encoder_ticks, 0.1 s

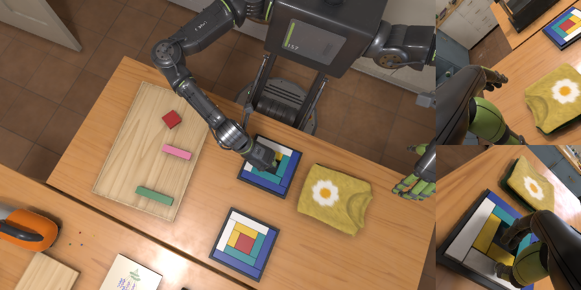R joints 82 32 -88 98 103 -54 -32, 438 4 38, 0 5 -100, -2 100 5, 30, tips 15 24 124, 24 69 125, 6 69 126, -10 41 56, -22 41 51. L joints 5 114 27 119 104 -74 39, 384 329 291, 0 0 -100, -100 0 0, 96, tips 15 12 123, 21 -106 124, 4 -106 125, -13 -107 122, -28 -104 102. Torso joints 372. Base. Camera 692 -32 1014, -24 -12 -96, -41 91 -1
2984,2411,1051,3163,3215,1436,1689,30,15,24,124,24,69,125,6,69,126,-10,41,56,-22,41,51,2099,3343,2354,3402,3233,1208,2491,96,15,12,123,21,-106,124,4,-106,125,-13,-107,122,-28,-104,102,372,0,0,2048

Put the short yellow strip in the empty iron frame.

2983,2411,1051,3163,3215,1437,1689,34,15,21,124,24,69,125,6,69,126,-10,42,56,-21,41,52,2099,3344,2354,3402,3234,1209,2491,96,15,12,123,21,-106,124,4,-106,125,-13,-107,122,-28,-104,102,372,0,0,2048
